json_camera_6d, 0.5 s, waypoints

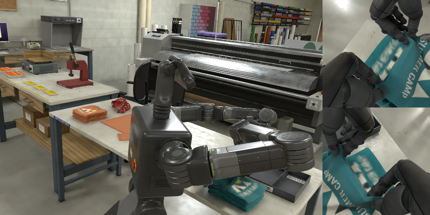R 337 268 1228, -34 72 61, 89 45 -4, 0, tips 7 36 124, 21 48 125, 4 55 127, -13 47 122, -27 49 110. L 412 247 1317, -42 75 52, -21 -64 74, 0, tips 20 -39 124, 21 -55 127, 3 -52 125, -13 -47 121, -28 -49 109. Base. Camera 778, 6 -95 -31
{"right": {"position": [0.337, 0.268, 1.228], "rotation": [0.303, -0.527, 0.794, 0.890, 0.453, -0.039], "gripper": 0.000, "thumb": [0.007, 0.036, 0.124], "index": [0.021, 0.048, 0.125], "middle": [0.004, 0.055, 0.127], "ring": [-0.013, 0.047, 0.122], "little": [-0.027, 0.049, 0.110]}, "left": {"position": [0.412, 0.247, 1.317], "rotation": [-0.880, -0.203, -0.429, -0.215, -0.635, 0.742], "gripper": 0.000, "thumb": [0.020, -0.039, 0.124], "index": [0.021, -0.055, 0.127], "middle": [0.003, -0.052, 0.125], "ring": [-0.013, -0.047, 0.121], "little": [-0.028, -0.049, 0.109]}, "base": [0.000, 0.000, 0.000]}

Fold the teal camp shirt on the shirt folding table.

{"right": {"position": [0.362, 0.307, 1.212], "rotation": [0.322, -0.560, 0.763, 0.860, 0.510, 0.012], "gripper": 0.000, "thumb": [0.019, 0.068, 0.111], "index": [0.019, 0.033, 0.118], "middle": [0.005, 0.043, 0.121], "ring": [-0.012, 0.048, 0.122], "little": [-0.028, 0.050, 0.110]}, "left": {"position": [0.437, 0.285, 1.303], "rotation": [-0.860, -0.228, -0.456, -0.181, -0.698, 0.692], "gripper": 0.000, "thumb": [0.018, -0.067, 0.111], "index": [0.019, -0.033, 0.117], "middle": [0.004, -0.045, 0.121], "ring": [-0.013, -0.047, 0.121], "little": [-0.028, -0.049, 0.109]}, "base": [0.000, 0.000, -0.001]}
